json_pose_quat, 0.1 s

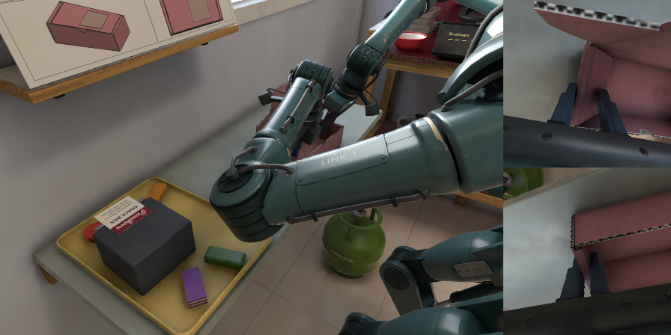R 451 -113 37, 36 2 -93, -3 100 0, 9. L 432 79 48, 25 -7 -97, 2 -100 8, 30. Base. Camera 68 621 475, 54 -61 -58, -76 -65 -2
{"right": {"position": [0.451, -0.113, 0.037], "rotation": [0.185, -0.017, 0.983, 0.006], "gripper": 0.009}, "left": {"position": [0.432, 0.079, 0.048], "rotation": [0.039, 0.991, 0.013, 0.125], "gripper": 0.030}, "base": [0.000, 0.000, 0.000]}

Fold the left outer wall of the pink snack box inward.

{"right": {"position": [0.452, -0.113, 0.036], "rotation": [0.187, -0.020, 0.982, 0.005], "gripper": 0.004}, "left": {"position": [0.438, 0.080, 0.044], "rotation": [0.023, 0.986, 0.014, 0.165], "gripper": 0.027}}
